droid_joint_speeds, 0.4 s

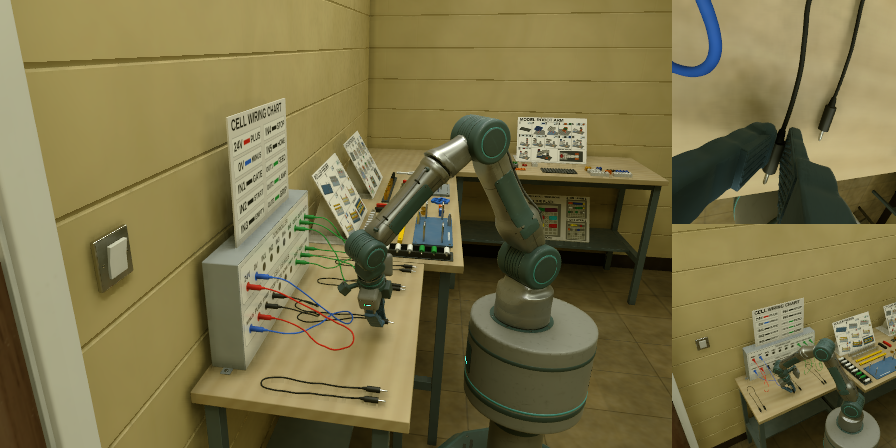R joints -42 25 109 -16 65 -130, 391 245 44, -5 -39 -92, 4 -92 38, 9. Torso joints 28. Base. Camera 125 1365 716, 30 -89 -34, -95 -32 0

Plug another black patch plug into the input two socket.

[0.21, 0.07, -0.42, 0.27, 0.38, 0.33, 0.95, 0.000, 0.000, 0.000, 0.000]
